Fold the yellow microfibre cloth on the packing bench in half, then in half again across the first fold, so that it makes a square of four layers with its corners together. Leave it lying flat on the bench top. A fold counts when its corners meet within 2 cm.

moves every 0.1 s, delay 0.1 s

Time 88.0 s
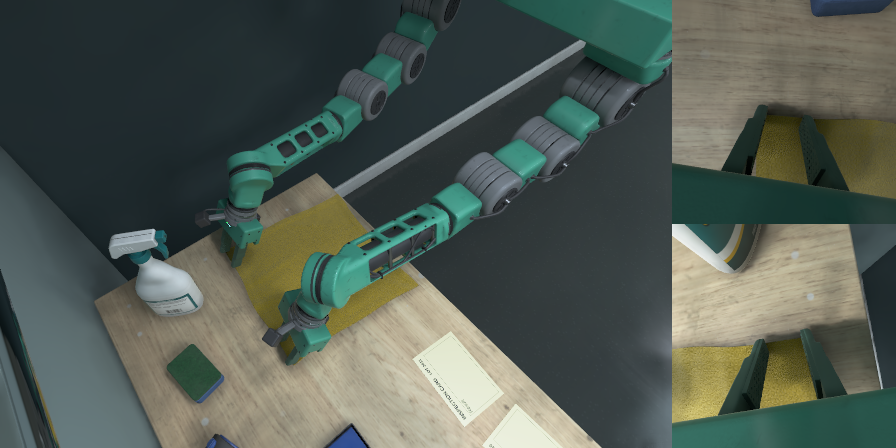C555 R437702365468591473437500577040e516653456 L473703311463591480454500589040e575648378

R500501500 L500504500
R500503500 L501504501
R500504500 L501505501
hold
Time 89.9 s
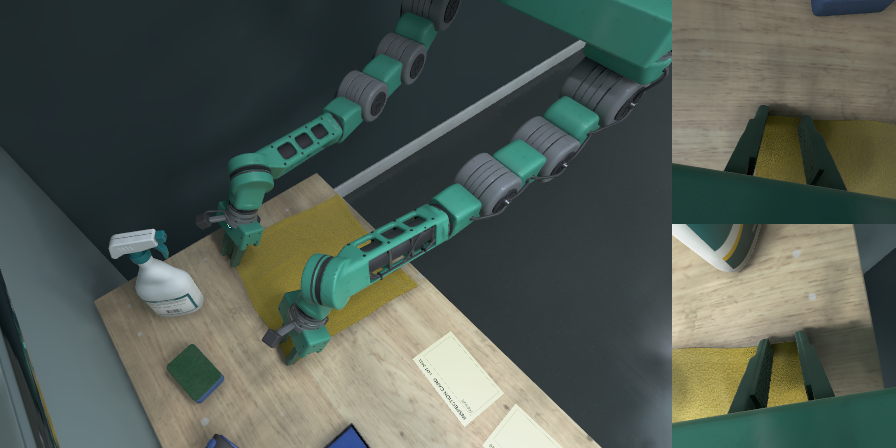C555 R437703365467590473436500577026e517654456 L473703311462591480454500589034e575649378

R501503501500500500490 L501503500500500500490
R500503501500500500492 L501503500500500500490
R499502501500500500495 L501503500500500500490
L501503501500500500492
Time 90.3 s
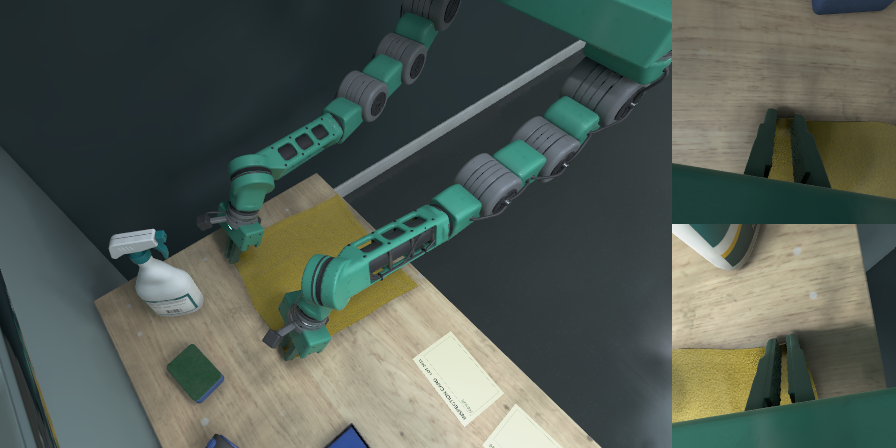C555 R437704364467590473436500577007e517654456 L473704311462590480454500589016e575649378

R500503502 L501503501500500499495
L501503500
L501503499
R500503502
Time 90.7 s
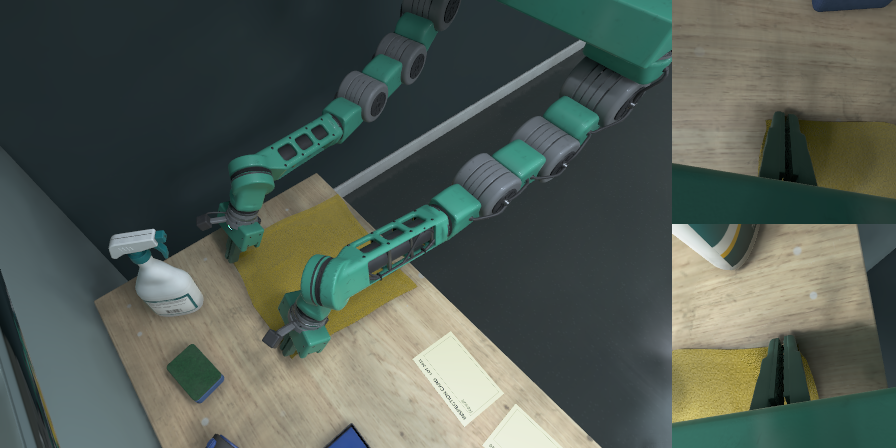C555 R437704365467590472436500577004e517654456 L473704312462591481454500589003e575649378

R500504502
L502504500
R500504502
hold
R500505502 L502505500
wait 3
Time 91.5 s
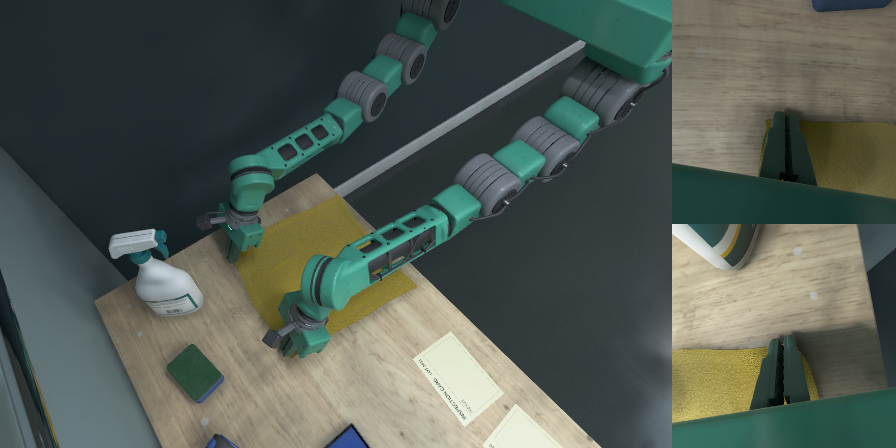C555 R437704364467590472436500577004e517654456 L473704311462591480454500589003e575649378

R500504502
hold
hold
hold
hold
R500505502
hold
hold
hold
R500504502
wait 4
R500505502
hold
hold
hold
R500504502
hold
hold
hold
R500505502
hold
hold
hold
R500504502
hold
hold
R502495503500500501500 L503495501500499501500
R504485504499500502500 L505485502499499502500
R507473506498500503500 L509473504498500503500
R510465508498501504500 L512465506498500504500
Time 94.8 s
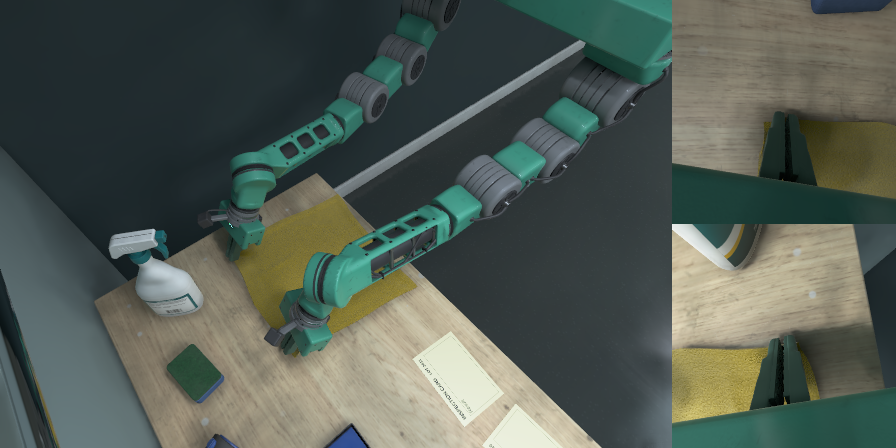C555 R438702365466590472436500577004e518656457 L474702312461590480454500589003e576651379

R516461512497501504500 L517460510497500505500
R523462516497500504500 L524462514497500505500
R530468521497500505500 L530468520497500505500
R535476523497500505500 L535476523497500505500
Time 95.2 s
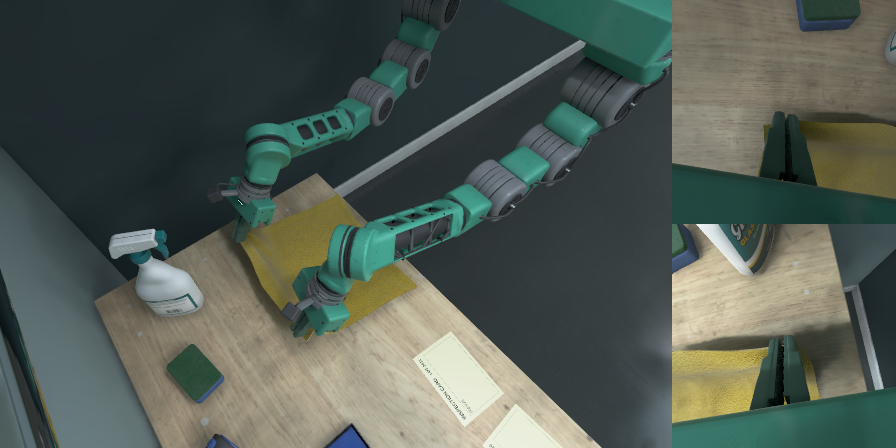C555 R445687370461586468436500577004e523663461 L481687317455586477454500589003e583659383

R538486525497500505500 L538486525497500505500
R540493527496500505500 L540494526497500505500
R540503527497501504500 L539503526497500505500
R540509527497501505500 L539508527497500505500
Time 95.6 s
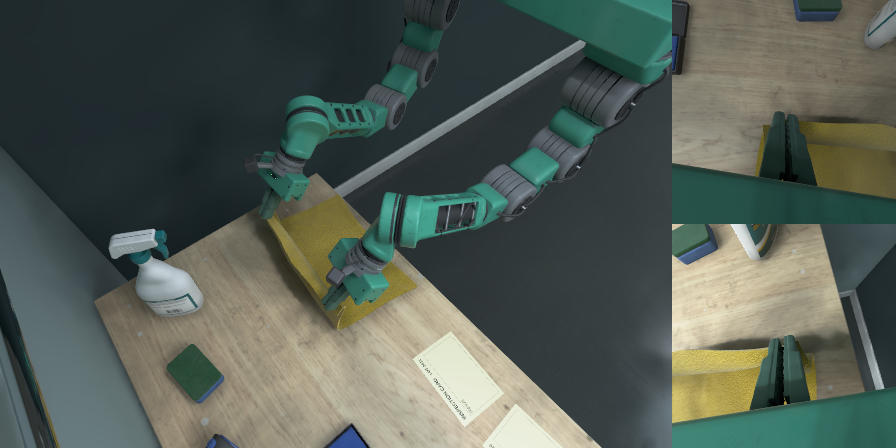C555 R460680379455581463436500577004e534675471 L496680327448581473454500589003e597672392

R539514526497500505500 L538513526497500505500
R537517525497500505500 L537517525498500505500
R532518522497500504500 L532519521498500505500
R527519518497500503500 L527518517498500504500
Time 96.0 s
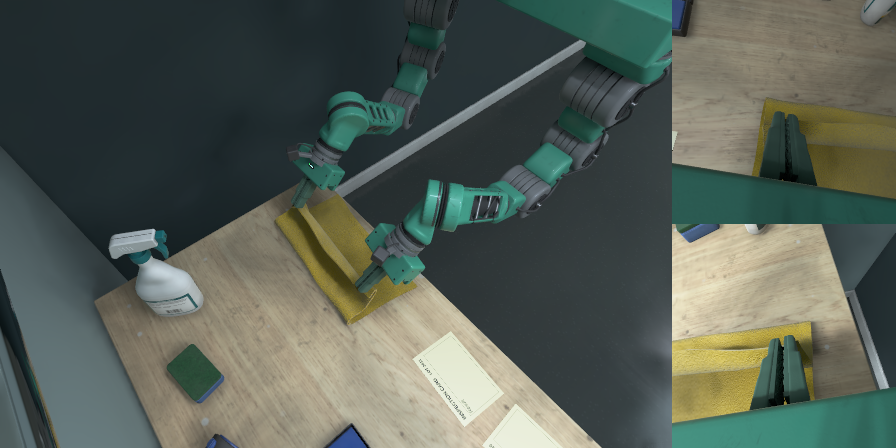C555 R477685390450576459437499577004e547687486 L512685338442576470454500589003e614685405

R520516514498500503500 L520515513498500503500
R514512510498501502500 L514511510
R508507505 L508507505499500501500
hold
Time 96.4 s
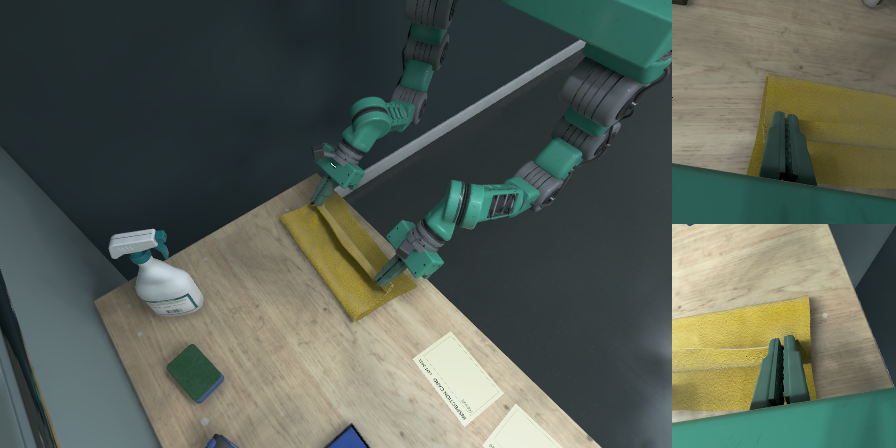C555 R486692396447573457437500578004e555693498 L521692344439573468454500589003e626690413

hold
hold
L500500500
hold
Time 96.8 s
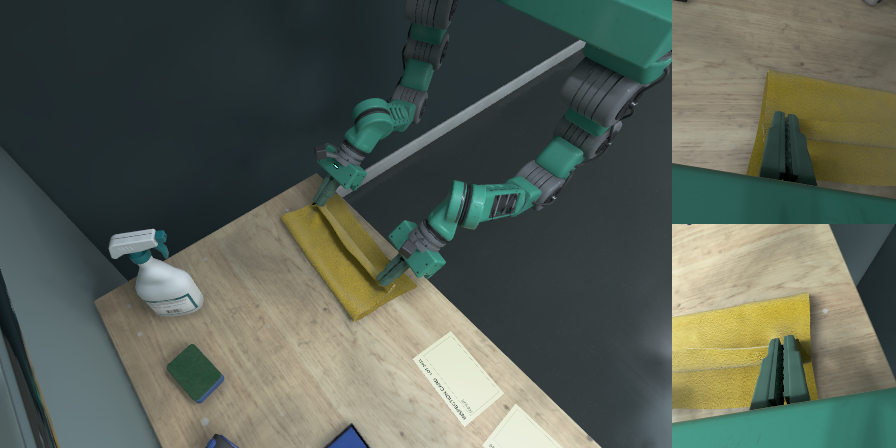C555 R487692397446572457437500578004e556693499 L521692344438572468454500589003e628691414

hold
hold
hold
R503500502 L504500503
R506500504 L509500506
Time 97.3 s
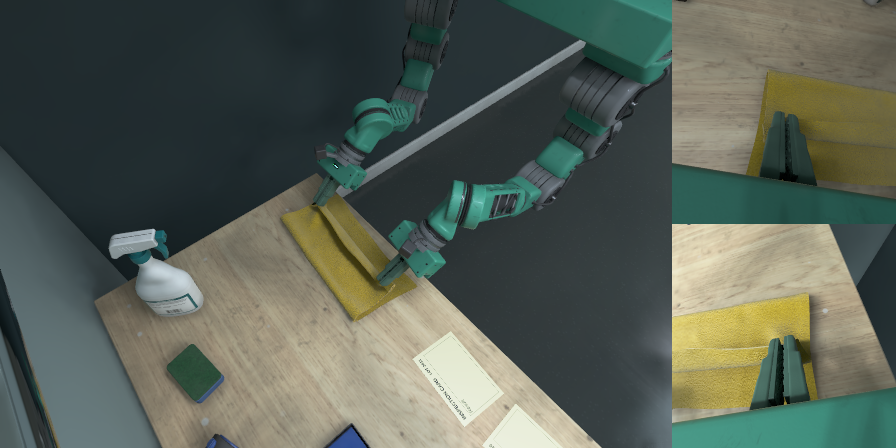C555 R487692397446572457437500578004e556693499 L521692344439572468454500589003e628691414

R508500506 L511500507
R508501506 L511501507
R507504505 L508504505
R505508504 L506509504
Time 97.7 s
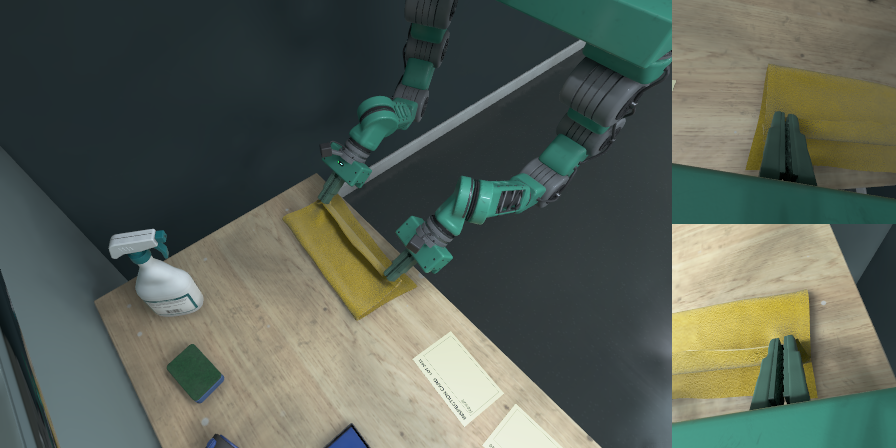C555 R490693399446572457437500578004e557694501 L525692347439572468454500589003e631691417

R504512503 L504511503
R502511502 L502512502
R501507501 L501507500
hold
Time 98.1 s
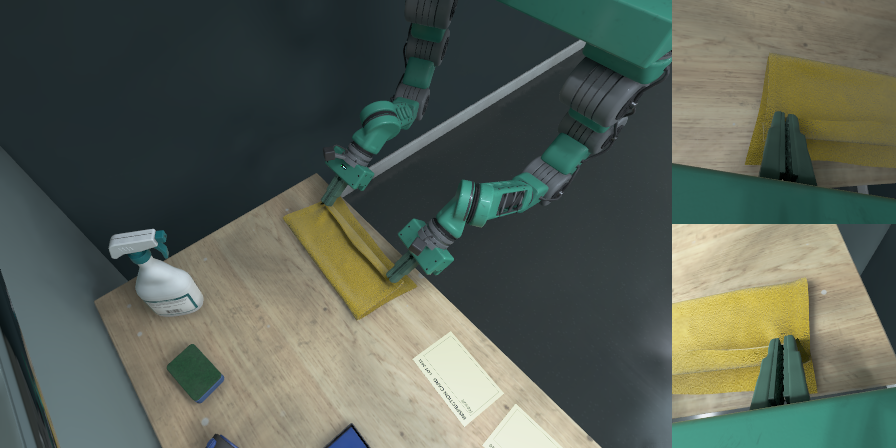C555 R491697400446572457437500578004e558695504 L527697348439572468454500589003e634692419

hold
hold
R500501500500500500532 L500500500500500500533
hold
hold
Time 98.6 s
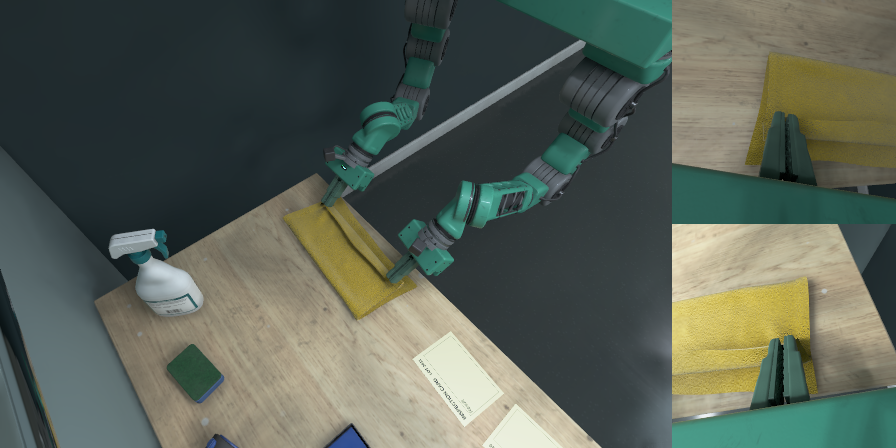C555 R491697400446572457437500578004e559695505 L527697348439572468454500589003e634692419

hold
hold
hold
hold
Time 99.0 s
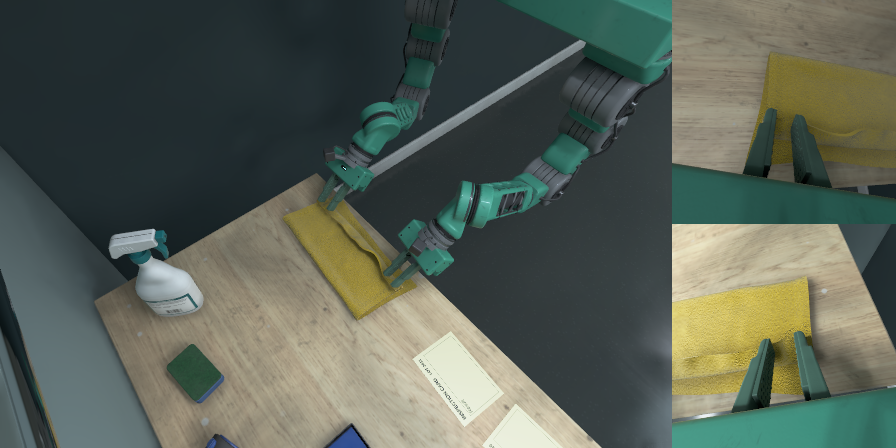C555 R491697400446572457437500578030e559695505 L527697348439572468454500589024e634692419

hold
hold
hold
R502500502 L502501502
R506502504 L506503504
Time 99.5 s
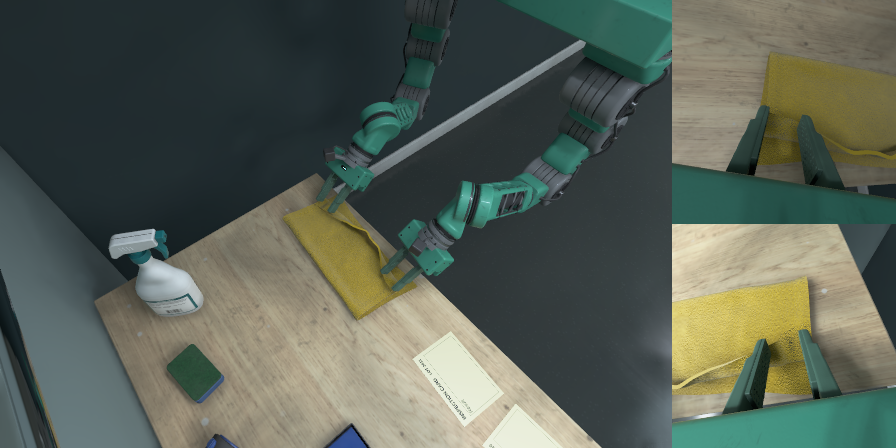C555 R491697400446572457437500578036e559695505 L527697348439572468454500589036e634692419

R512503508e504505510 L511504507
R517504511e505508512 L515503510e516496512
R519502512 L517502512e518495514
R519500512 L517500512
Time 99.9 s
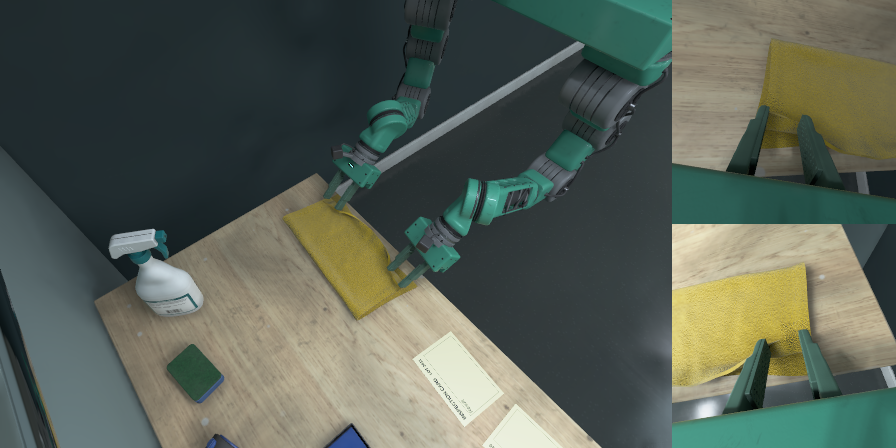C555 R497698404446572457437500578036e560697508 L532698351439572468454500589036e639692423

R519500512 L517500511
R518499513 L517499511
R518497512 L517498511501500498500
R516494511 L516494510503499496500
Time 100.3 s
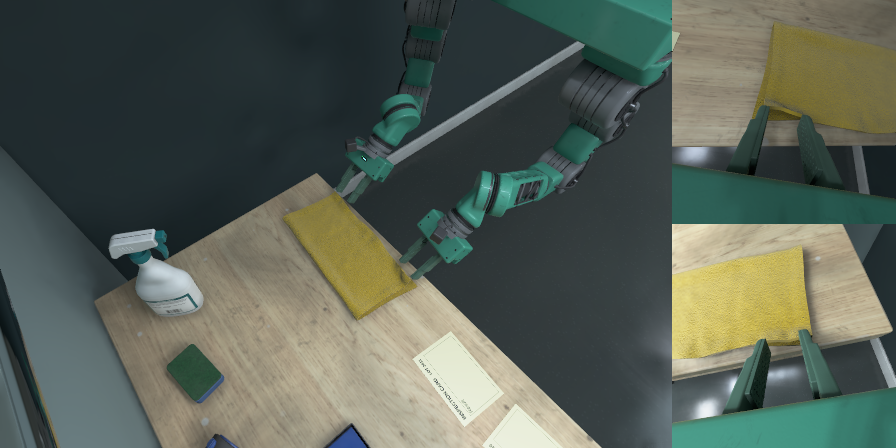C555 R505698409446572456437500578036e563699514 L540698356439572468454500589036e646691428

R511488511501500500500 L510489506505499492500
R505479512501500499500e499503495 L502484500507499488500e489496491
R497474515502501498500 L494482494508498486500e459488469
R489472517502502498500e497499486 L487484489510497484500e450485462
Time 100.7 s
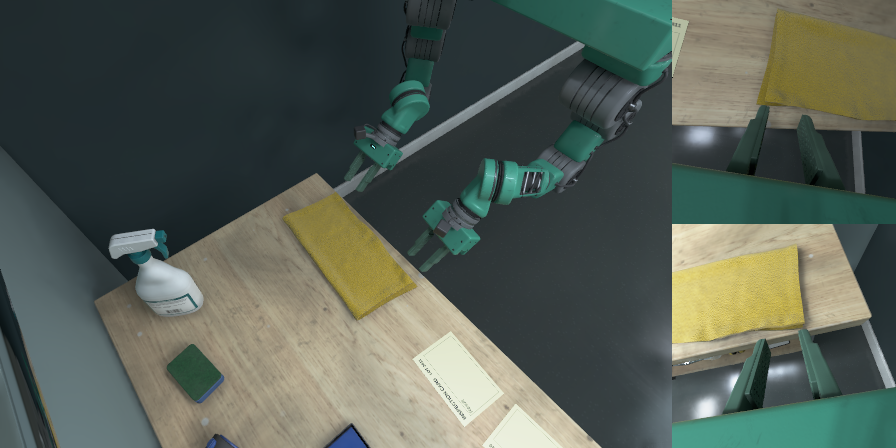C555 R509691414447573457437500578036e563700516 L543693358449581473452499588036e644688426

R482474520502502497500e497501490 L481487486510497484500e449477462
R477477524503502496500 L481494486510498484500
R473479528504502496500 L481495486509498484500
R469482532504502496500 L482499486509498484500
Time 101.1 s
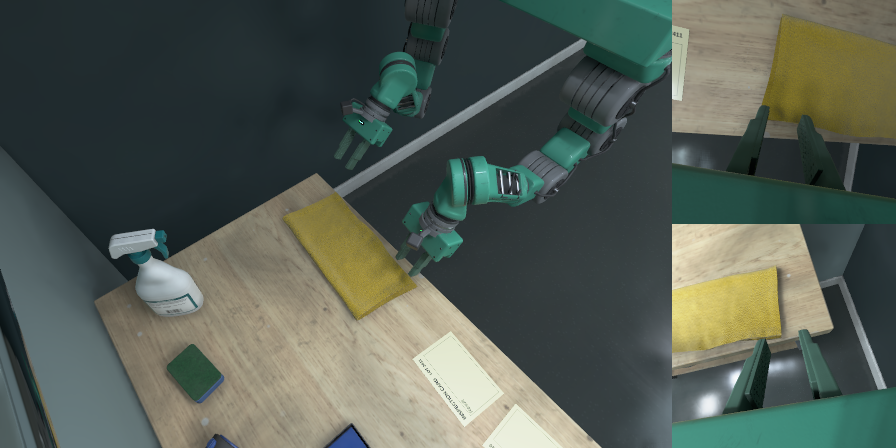C555 R501681423449577461439500579036e561698511 L536689352470594484449498586036e623679411

R466483535503503496500 L483500487508498486500
R465485537503503496500 L485503489508498488500
R464489539504503496500 L488504491506498489500
R464491539504503496500 L491505492505499491500
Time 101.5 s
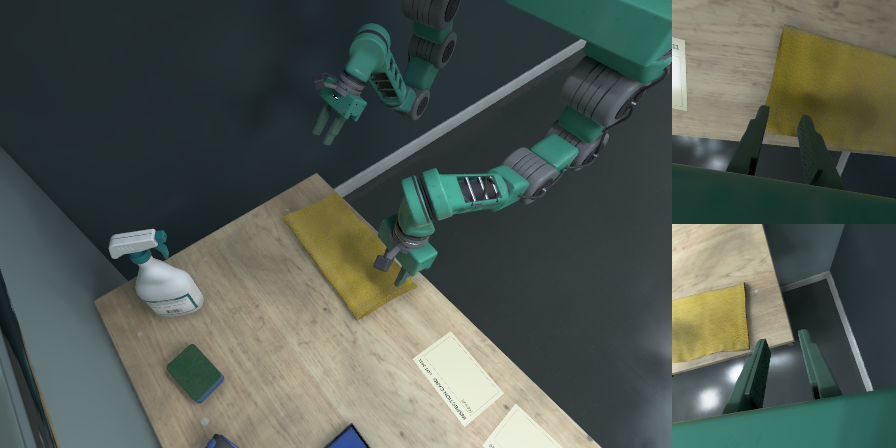C555 R489675436452581465441500581036e558695507 L529689347488599494446499584036e607667400

R466493538504503496500 L493505495504499494500
R469495535503502496500 L496504496502499496500
R473497530503502496500 L498503498501500497500
R478498525 L499503499501500498500
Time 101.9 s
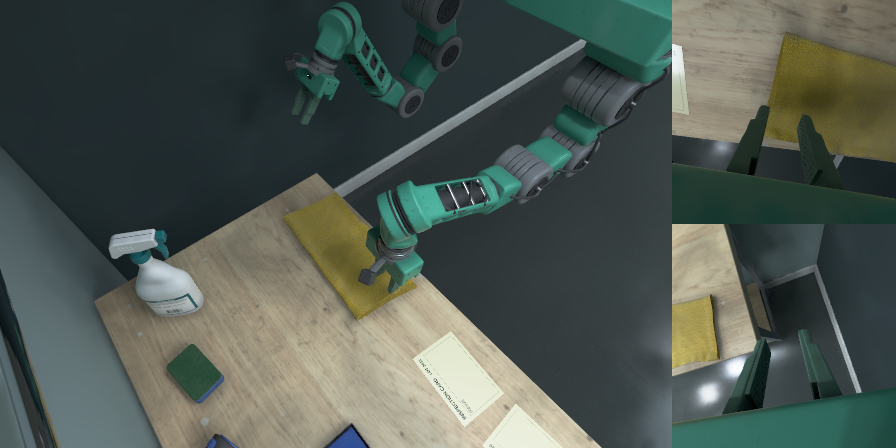C555 R473671454457585471444500583036e551691505 L526690345499600499445500583036e600660396

R485499517502501499500
R493499508 L500501500
hold
hold
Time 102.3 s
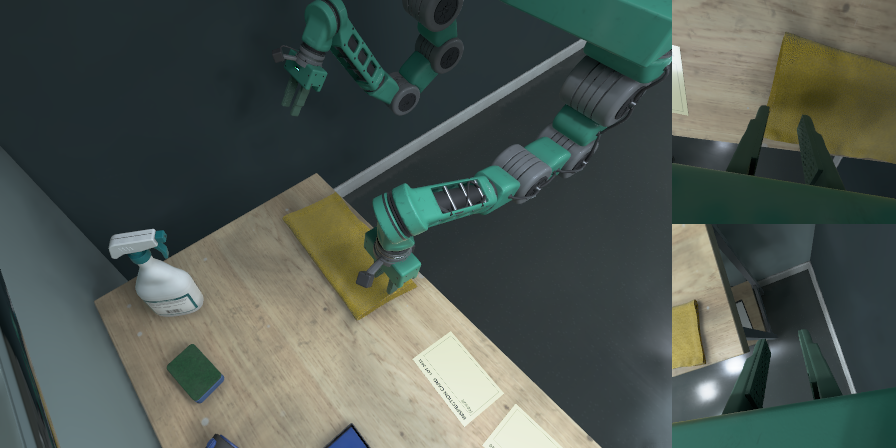C555 R468671459458587473445499584036e548688505 L526691345500600500445500583036e599659395

hold
L500501500
L499507502
L497514504
L497519505
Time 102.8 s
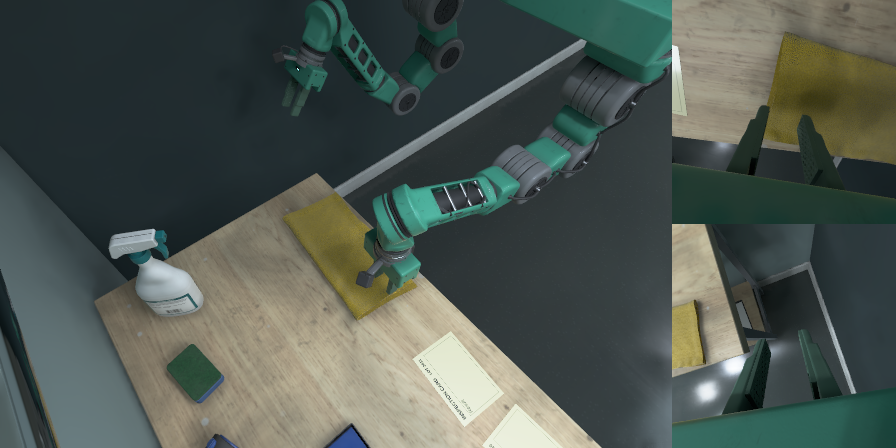C555 R468671459458587473445499584036e548688505 L526692345500600500445500583036e599660395

L498520504
L499518502
L499514501
L499509500
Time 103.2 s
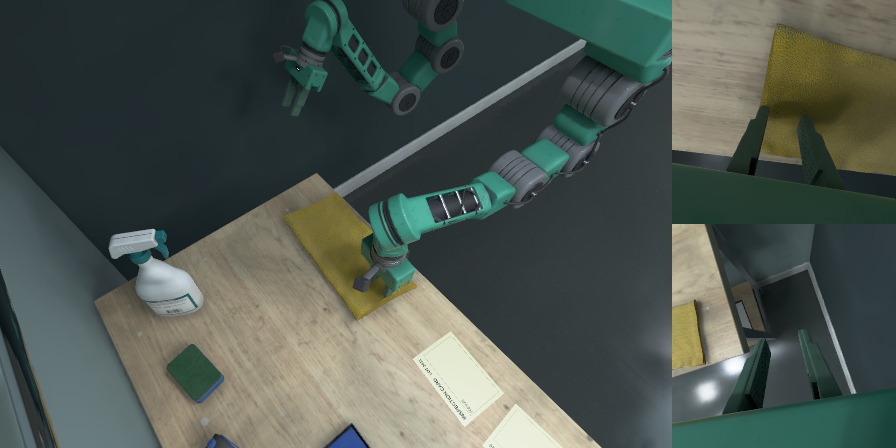C555 R468671459458587474445499584036e548688505 L525700346500600500445500583036e600666396

L500505500
L500504500
L500504500
L500504500
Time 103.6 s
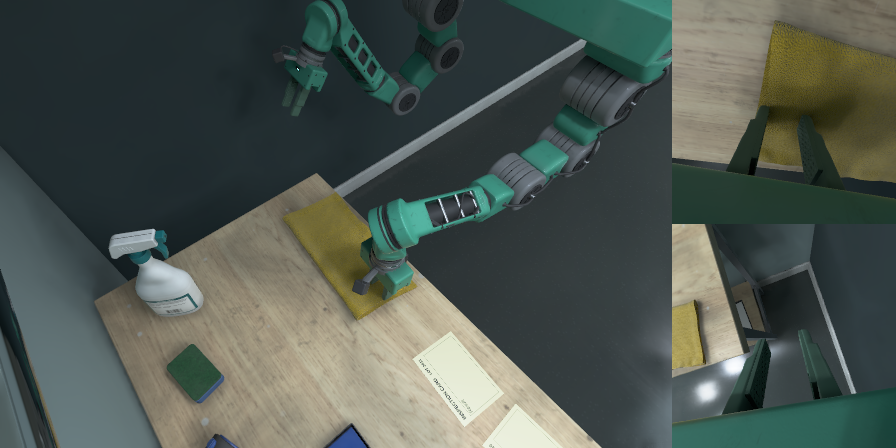C555 R468671459458587474445499584036e548688505 L525703347500600500445500583036e600667397

L501504500
hold
hold
L501503500500500499490
L500504500500500499490
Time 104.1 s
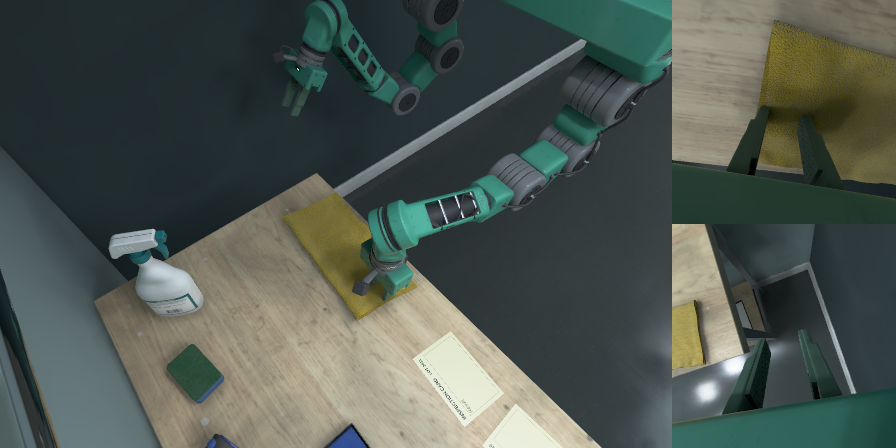C555 R468671459458587473445499584036e548688505 L525704346499600500445500583035e600668397

L500504500500500500490
L501504500500500500490
L501503501500500500490
L501503501501500500490
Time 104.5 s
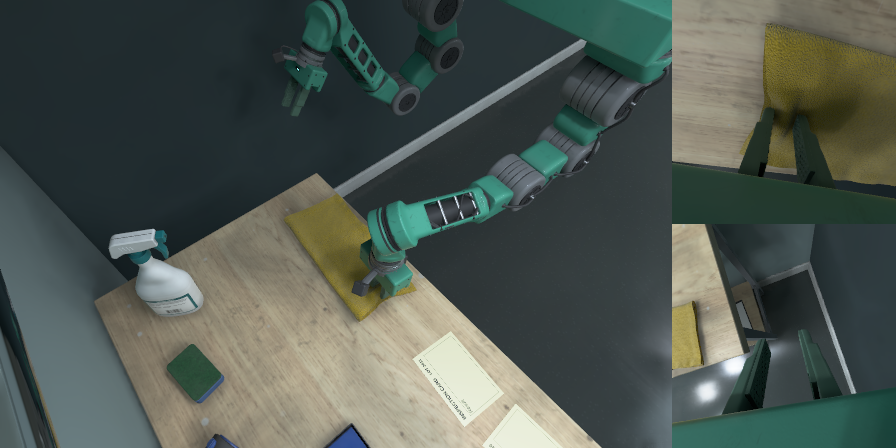C555 R468671459458587473445499584036e548688505 L524704346500600500445500583024e600668397

L501503500501500500490
L501503500500500499493
L501503500500500499494
L500503501500500500495
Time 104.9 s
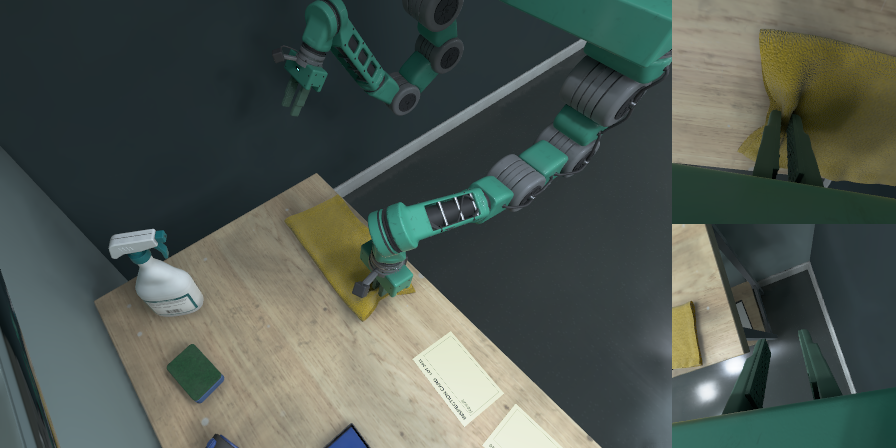C555 R468671459458587473445499584036e548688505 L525705346500600500445500583010e600668397

hold
L500504500
hold
hold
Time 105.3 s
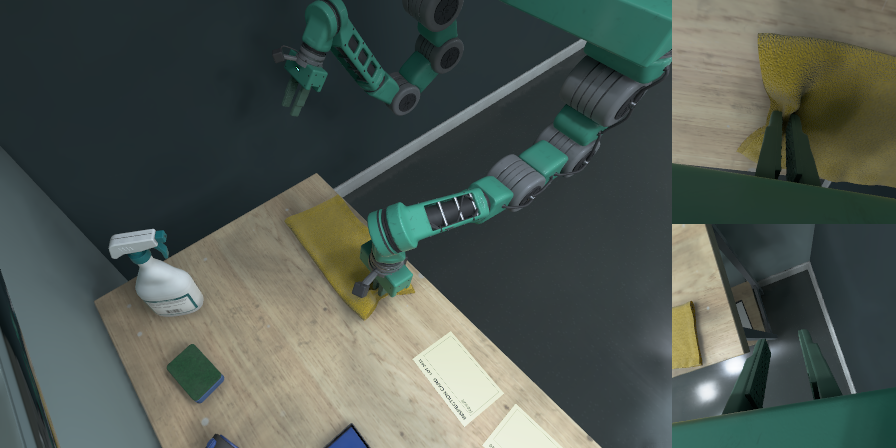C555 R468671459458587473445499584036e548688505 L525705346500600500445500583007e600668397

L501504501
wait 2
L500496502499500499500
L498487504498500498500
L495477508496500497500
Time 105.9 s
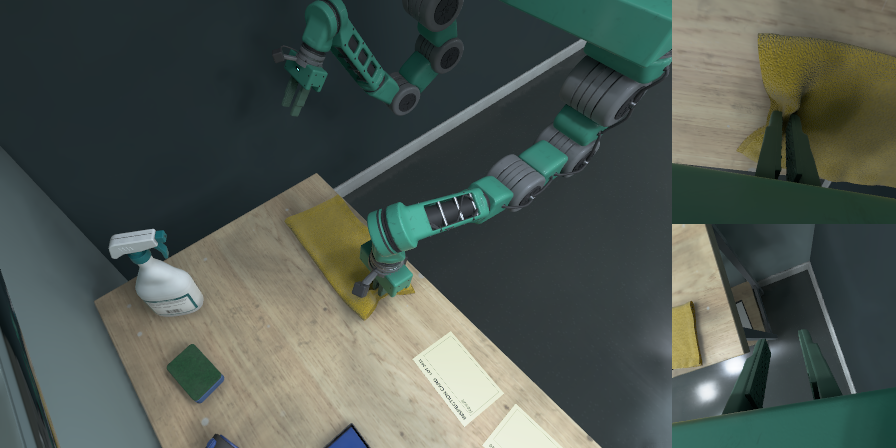C555 R468671459458587473445499584036e548688505 L525704346500600500445500583007e600668397

L492470512495500497500
Re500501500 L487468518494501497500e491474508
L484470523494501496500
L480475529494500495500
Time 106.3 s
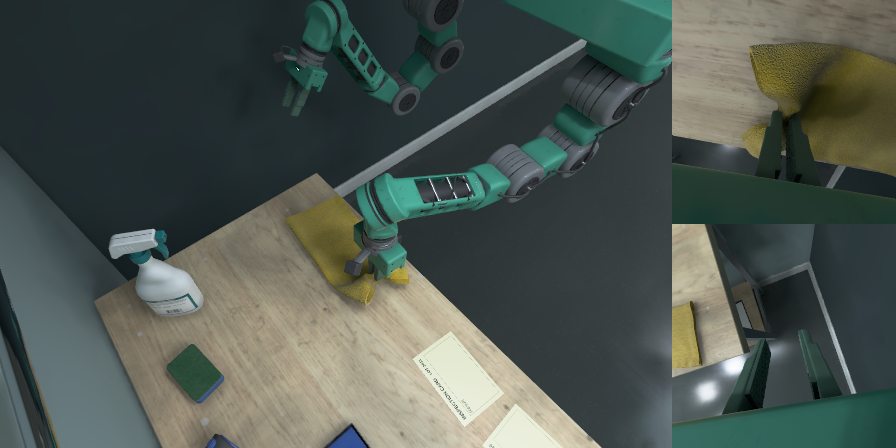C555 R468671459458587473445499584036e548688505 L521694352504600493445508583007e597661399

L478483532494500495500
L477489534494500496500
L477496535494500496500
L477503536494500496500
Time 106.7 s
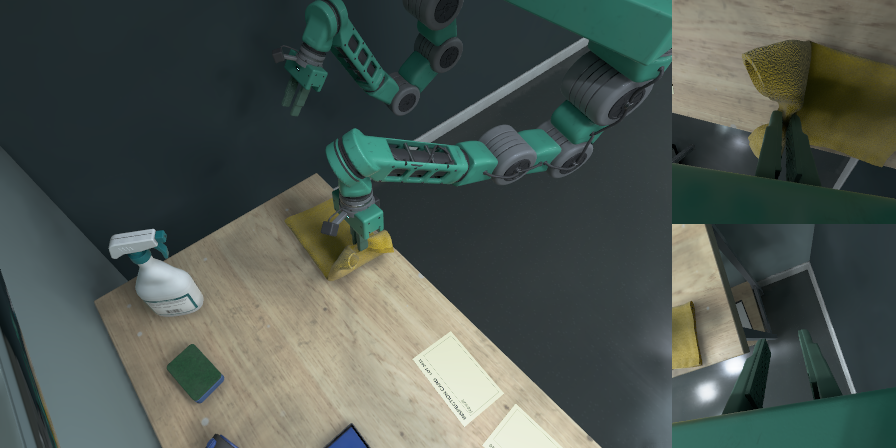C555 R468671459458587474445499584036e548688505 L514686363510598486446518582007e591653404

L477508535494500496500
L478513533494501496500
L479517531494501496500
L483518526495500497500
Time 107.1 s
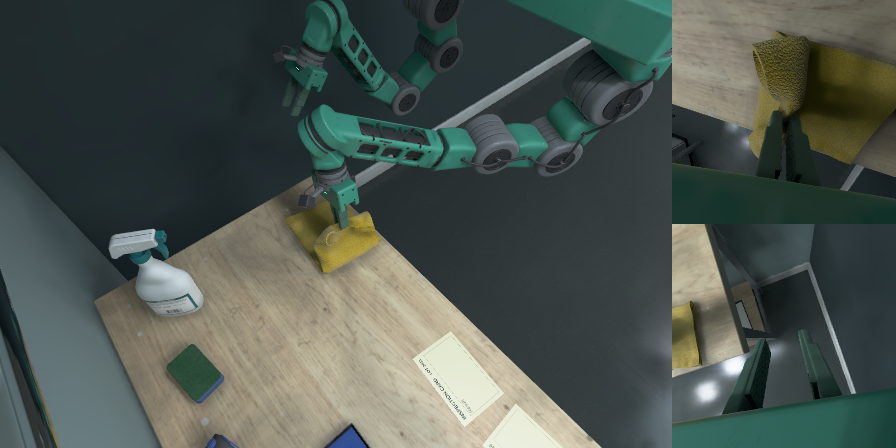C555 R468671459458587474445499584036e548688505 L503688379517596476448529580007e583652411

L486517520495500498500
L491514514496500499500
L494511509498500499500
L497505505
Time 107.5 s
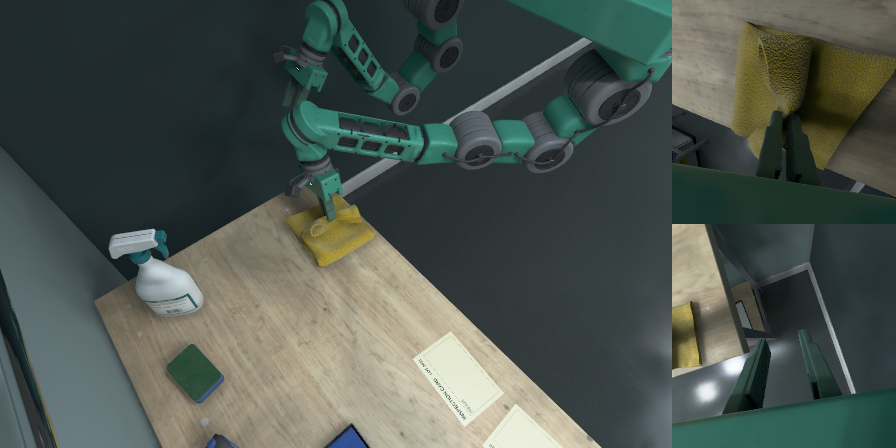C555 R468671459458587474445499584036e548688505 L497695388520593469449537578007e577654415

hold
L500500500
hold
hold
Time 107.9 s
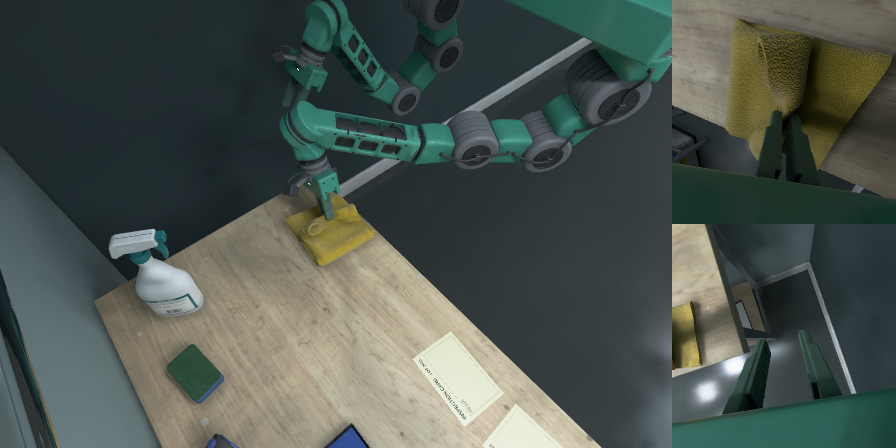C555 R468671459458587474445499584036e548688505 L496697390521593469449537578007e576654416

hold
L500500500500500500523
hold
hold
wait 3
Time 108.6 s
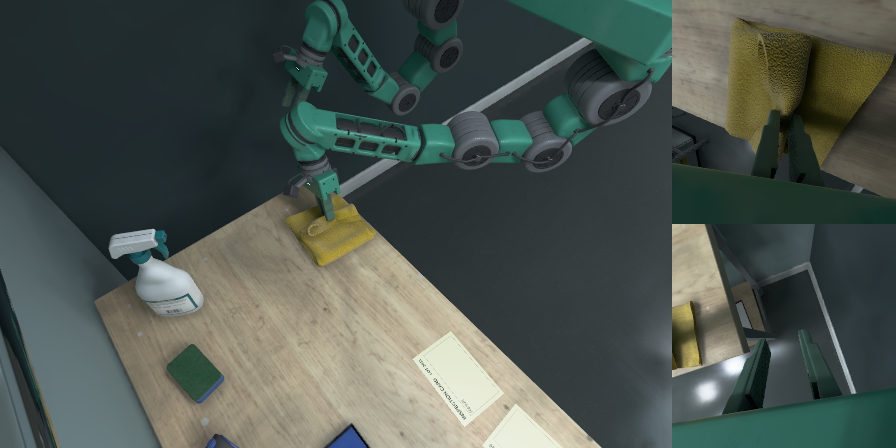C555 R468671459458587473445499584036e548688505 L496697390521593469449537578014e576654416

hold
hold
L498501502501502501500
L496503505504504502500
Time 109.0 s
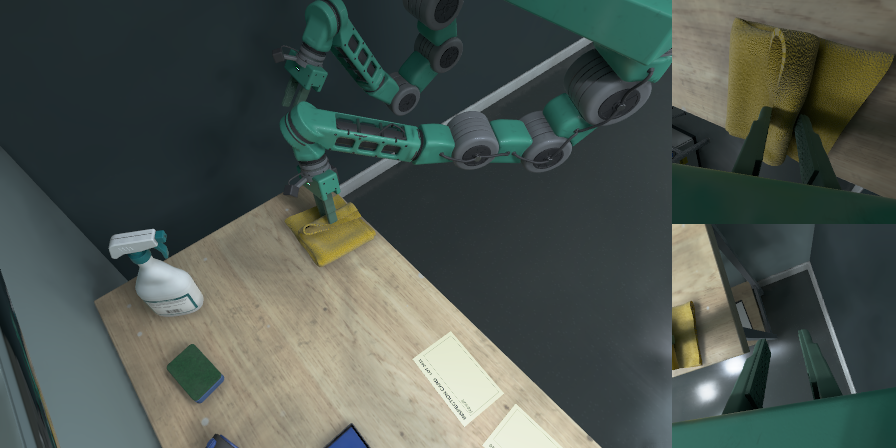C555 R468671459458587473445499584036e548688505 L496697390521593469449537578030e576654416

L493504510508506503500
L491505513511508505500
L490505515512510506500
L490505516513510506500
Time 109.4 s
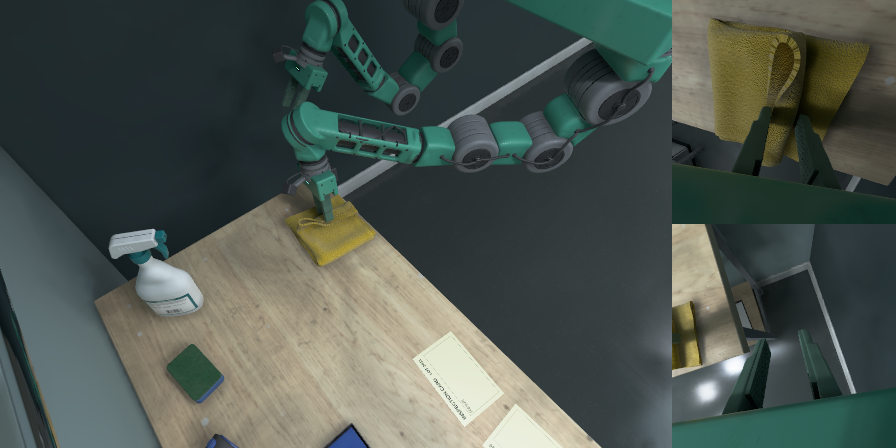C555 R468671459458587474445499584036e548688505 L494698393516596475453529583030e577657415

L489503517513510506500
L488502517513510507500
L488501518511508506500
L488501520506505503500
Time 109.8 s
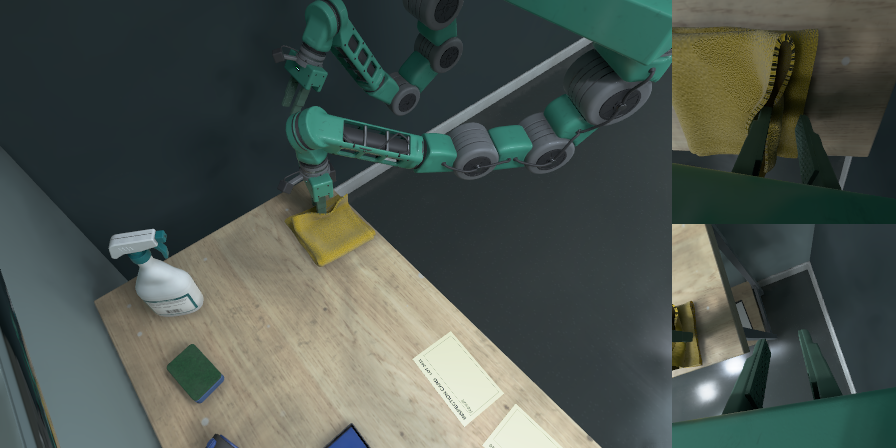C555 R468671459458587473445499584036e548688505 L489700400503600494467507594030e578661414

L489495521502502502500
L493487521500500503500
L505479514499500505500
L521476506499500505500
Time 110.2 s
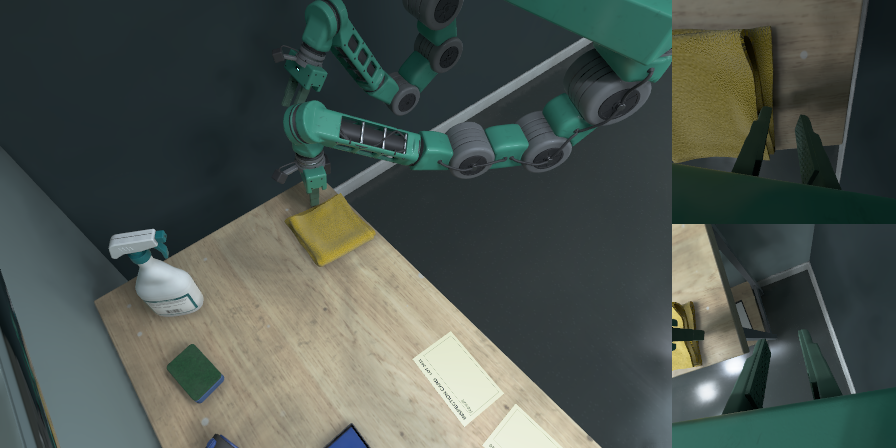C555 R468671459458587474445499584036e548688505 L485698408499600499471500596030e576661416

R501501500 L532484497498500505500
L535500489498500505500
L529516487498500505500
L519526490498500505500e529526500
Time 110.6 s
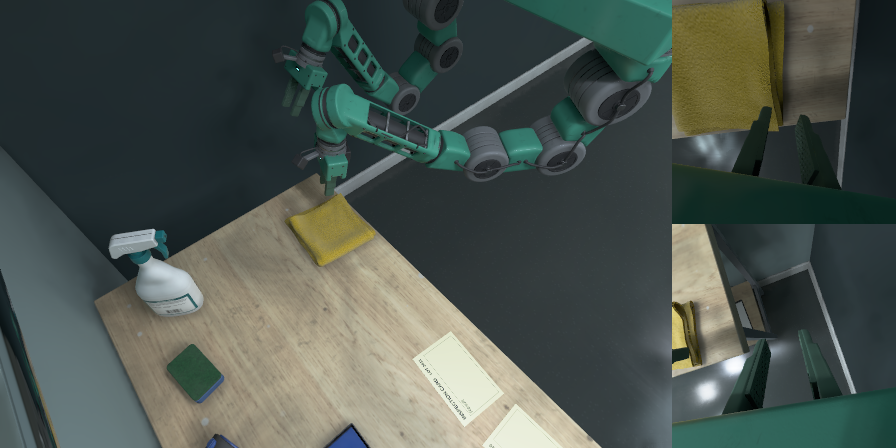C555 R468671459458587473445499584036e548688505 L496691409490599497471500596030e588667417

L509527495499500504500
L503521498
L501512499500500501500
L500505499
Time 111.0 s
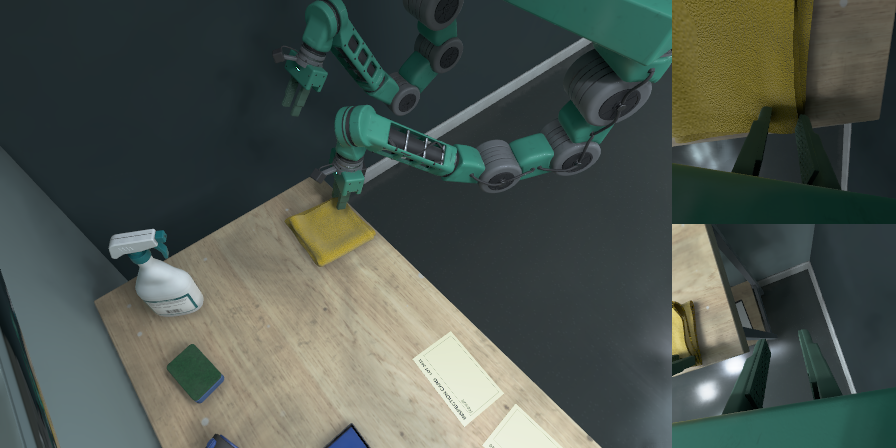C555 R468671460458587473445499584036e548688505 L501700406484599495471500596030e597677417

hold
hold
L501498499
L501489500
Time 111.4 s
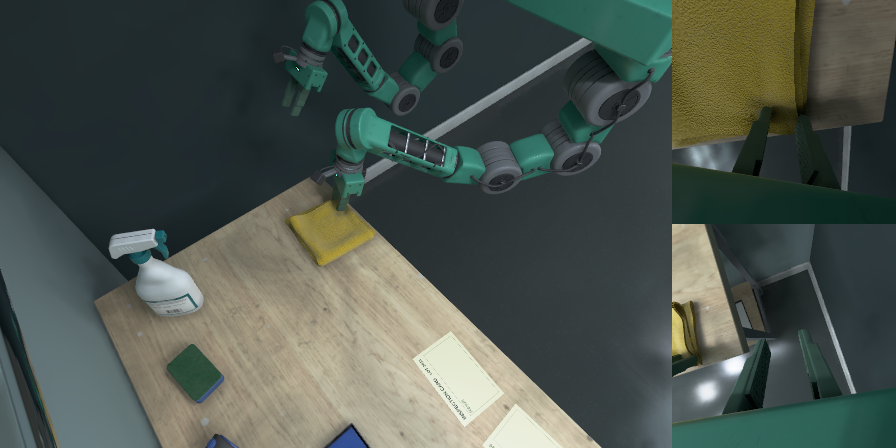C555 R468671460458587473445499584036e548688505 L501702406484599495471500596030e598677417

L500478501
L499466502
L498459504
L497457507
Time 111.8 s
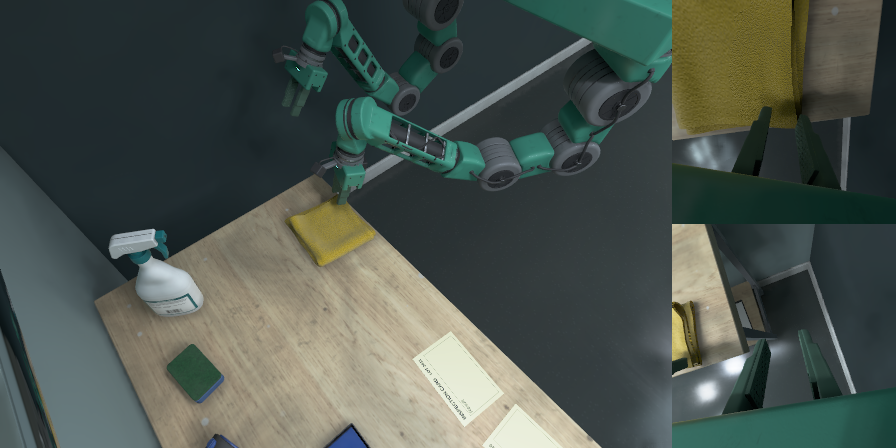C555 R468671459458587473445499584036e548688505 L501696406484599495471500596030e596673417

L496458510
L495458512
L496462512
L497468511
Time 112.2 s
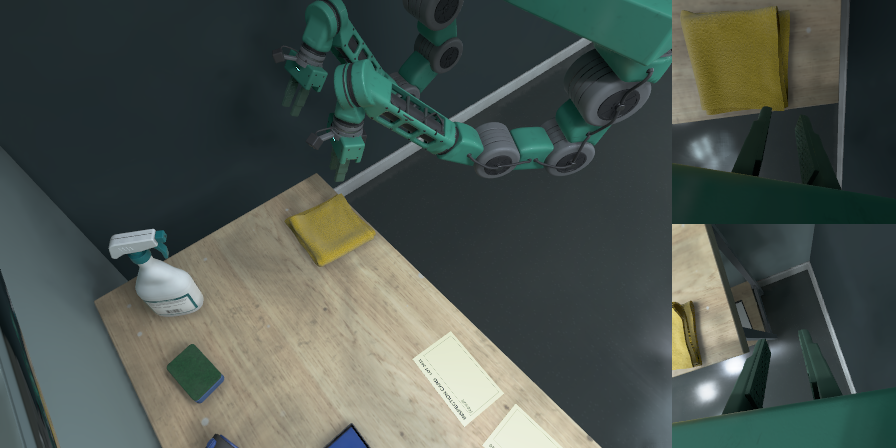C555 R468671459458587474445499584036e548688505 L500678409484599495471500596030e591662418

Re500501500 L498480509e502474504
L499491504
hold
hold
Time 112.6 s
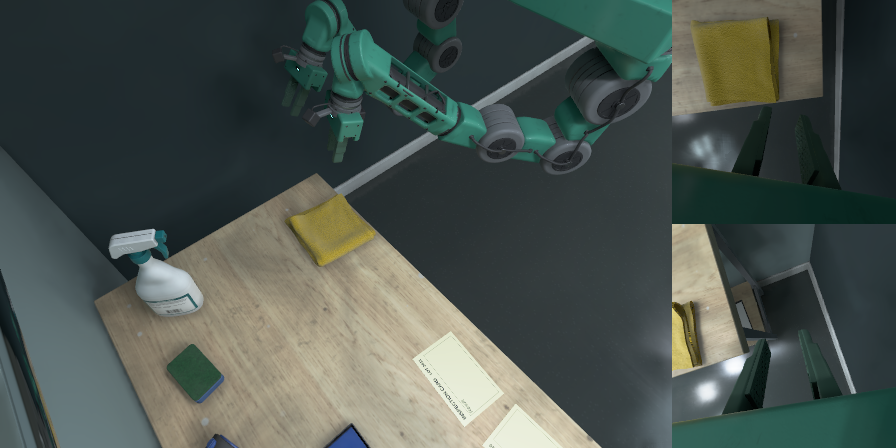C555 R468671459458587473445499584036e548689505 L498666414484599495471500596030e590651419

hold
L493503490500497499500
L487508479501495497500
L481513470502493495500
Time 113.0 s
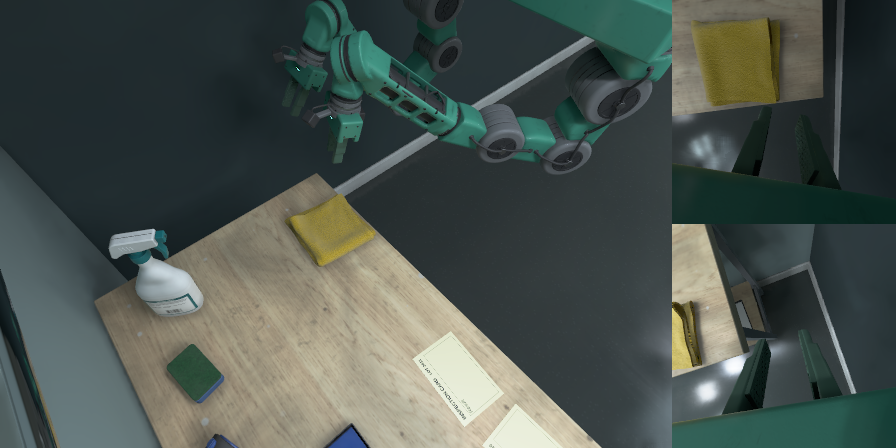C555 R468671459458587474445499584036e548689505 L498666413484599495470500596030e589651418

L478515466502491495500
L477520463502490495500
L477524463503490495500
L477530466503490495500
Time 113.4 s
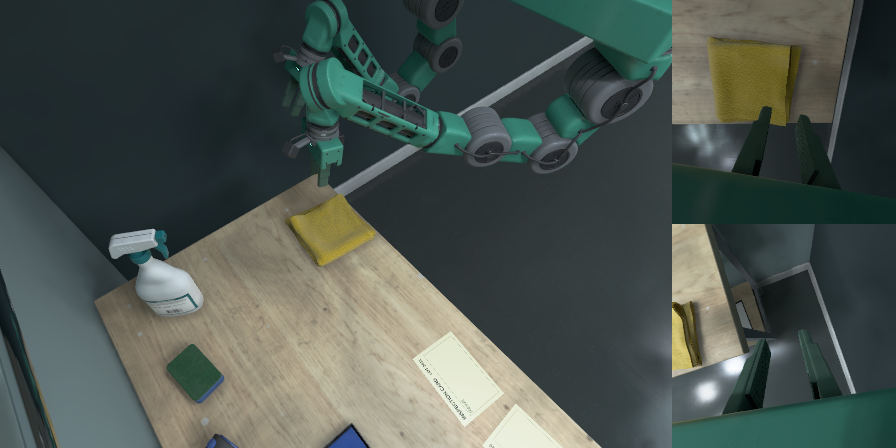C555 R468671459458587474445499584036e548689505 L489673399493600497458500591030e579649412

L479534470502490495500
L484538478501493497500
L489538486
L494535493
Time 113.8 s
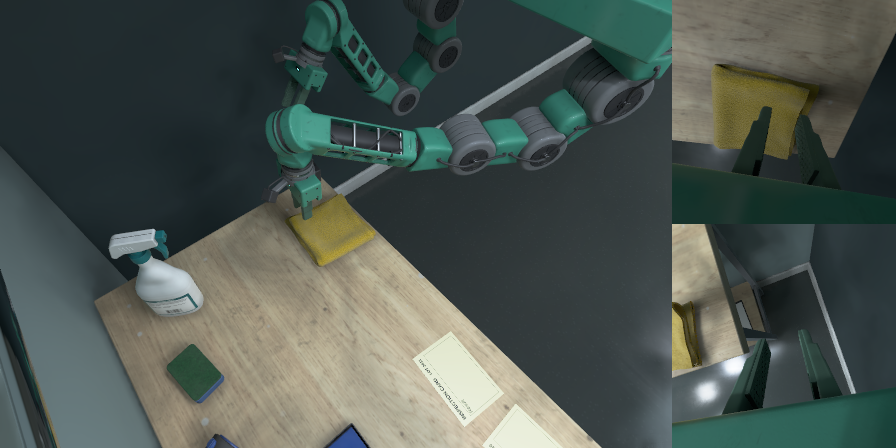C555 R468671459458587474445499584036e548689505 L481685387501600500447501585030e569649406

L496529496
L498520499
L499513500
L500507500
